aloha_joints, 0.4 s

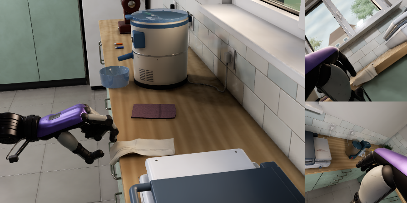R joints 86 4 -66 105 50 -115 83, 657 93 1326, 0 0 -100, 100 0 0, 168, tips 26 -19 216, 37 182 218, 7 183 219, -22 184 213, -49 181 180. L joints -41 -15 44 117 -19 11 37, 290 773 874, 57 50 -65, -50 -43 -76, 26, tips 29 -46 196, 29 -119 198, 11 -76 130, -17 -71 116, -37 -68 105. Torso joints 633. Camera 1119 -78 1556, -55 73 -40, 81 59 -3
[-0.707, -0.268, 0.772, 2.050, -0.326, 0.185, 0.643, 0.15, 0.029, -0.046, 0.196, 0.029, -0.119, 0.198, 0.011, -0.076, 0.130, -0.017, -0.071, 0.116, -0.037, -0.068, 0.105, 1.498, 0.067, -1.159, 1.827, 0.871, -2.002, 1.440, 1.00, 0.026, -0.019, 0.216, 0.037, 0.182, 0.218, 0.007, 0.183, 0.219, -0.022, 0.184, 0.213, -0.049, 0.181, 0.180, 0.633]

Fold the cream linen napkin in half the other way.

[-0.645, -0.245, 0.790, 2.004, -0.297, 0.195, 0.599, 0.15, 0.029, -0.046, 0.196, 0.029, -0.119, 0.198, 0.011, -0.076, 0.130, -0.017, -0.071, 0.116, -0.036, -0.068, 0.105, 1.496, 0.069, -1.159, 1.830, 0.869, -2.001, 1.441, 1.00, 0.026, -0.018, 0.216, 0.037, 0.182, 0.218, 0.007, 0.183, 0.219, -0.022, 0.184, 0.213, -0.049, 0.181, 0.180, 0.635]
